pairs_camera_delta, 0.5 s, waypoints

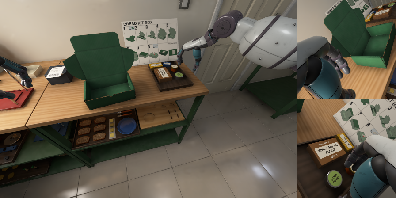R 227 -202 666, 5 64 77, -69 -53 49, 76, tips 22 10 153, 30 106 155, 6 107 154. L -459 -36 397, 8 56 82, -44 76 -48, 36, tips 21 -30 153, 30 -87 154, 6 -86 154. Base. Camera 1321, 0 -68 -73

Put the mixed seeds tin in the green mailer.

R: position x=-27 y=+28 z=+60 rotation rx=+0.4 ry=-7.0 rz=-9.0 grip=-5 thumb thumb_x=+0 thumb_y=+3 thumb_z=+0 index index_x=+0 index_y=-2 index_z=+0 middle middle_x=+0 middle_y=-3 middle_z=+0 | L: position x=+0 y=+0 z=+0 rotation rx=+0.0 ry=+0.1 rz=+0.0 grip=+1 thumb thumb_x=+0 thumb_y=+0 thumb_z=+0 index index_x=+0 index_y=+0 index_z=+0 middle middle_x=+0 middle_y=+1 middle_z=+0 | base forward=+0 left=+0 turn_left=+0.0
